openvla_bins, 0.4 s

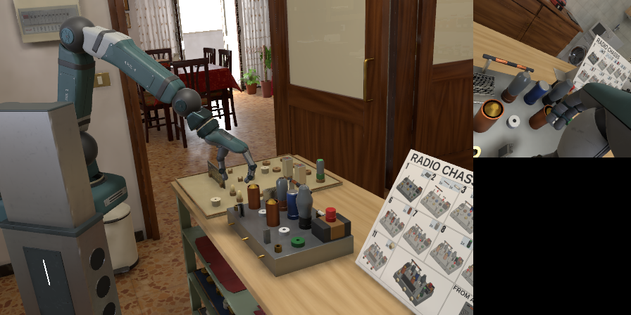R 0 51 1179, 9 94 32, 94 3 -35, 50, tips 15 14 125, 21 79 126, 4 79 125. Base. Camera 1422, -8 -94 -32

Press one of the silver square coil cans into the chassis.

128 128 128 128 128 128 133 128 128 128 128 128 128 128 128 128 120 127 179
